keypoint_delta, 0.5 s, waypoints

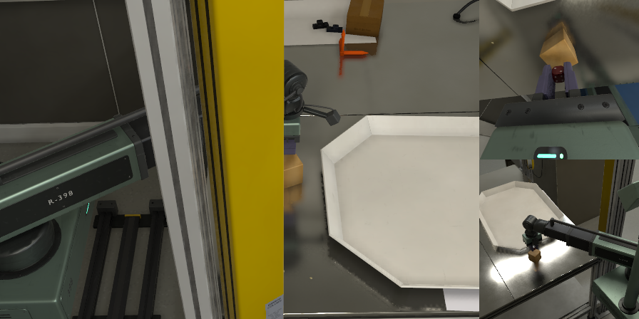R 60 1011 1082, 0 100 0, -2 0 -100, 19. Camera 1899, -3 70 72, 100 5 0

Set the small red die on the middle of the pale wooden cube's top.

R501518501498500479498500517
